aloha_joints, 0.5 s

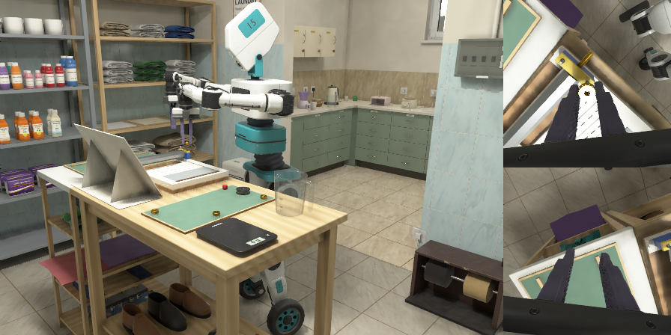R joints 99 75 -83 116 -81 103 -128, 379 -360 178, 0 -1 -100, 19 98 0, 38. L joints 94 -12 -86 77 93 -94 160, 373 -143 133, 1 0 -100, -94 34 -1, 23. Torso joints 404. Base. Camera 986 1865 572, -42 -87 -26, -90 43 1
[1.645, -0.213, -1.507, 1.343, 1.625, -1.636, 2.784, 0.18, 1.723, 1.318, -1.447, 2.018, -1.422, 1.799, -2.234, 0.30, 0.404, 0.000, 0.000, 0.000]

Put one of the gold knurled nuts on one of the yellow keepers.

[1.605, -0.210, -1.539, 1.353, 1.592, -1.602, 2.788, 0.11, 1.723, 1.318, -1.447, 2.018, -1.423, 1.799, -2.234, 0.30, 0.404, 0.000, 0.000, 0.000]
